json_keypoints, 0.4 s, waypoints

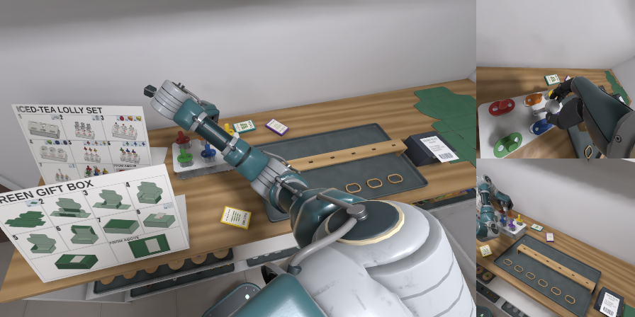R 588 -230 1070, 0 0 -100, 40 -92 1, 29, tips 16 24 125, 25 68 126, 6 68 125, -10 43 56, -22 42 51. Base. Head -34 54. Camera 114 -44 1589, 48 -33 -82, -57 -82 0
{"arm": {"points": [587.7, -229.4, 1190.4, 578.3, -207.7, 1070.3, 597.7, -252.2, 1070.6], "thumb": [16.4, 24.1, 124.9], "index": [24.8, 67.5, 126.2], "middle": [6.1, 67.8, 125.2], "ring": [-10.1, 43.3, 55.7], "little": [-21.8, 41.8, 50.5]}, "base": [0.0, 0.0, 0.000], "head": [-0.601, 0.950]}

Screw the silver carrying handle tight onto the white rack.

{"arm": {"points": [588.5, -229.2, 1190.0, 575.0, -199.0, 1069.9, 602.0, -260.3, 1070.1], "thumb": [15.4, 15.5, 123.9], "index": [23.7, 78.1, 126.0], "middle": [6.1, 77.6, 125.2], "ring": [-10.0, 40.7, 63.2], "little": [-20.8, 39.5, 56.9]}, "base": [-0.1, 0.0, 0.001]}
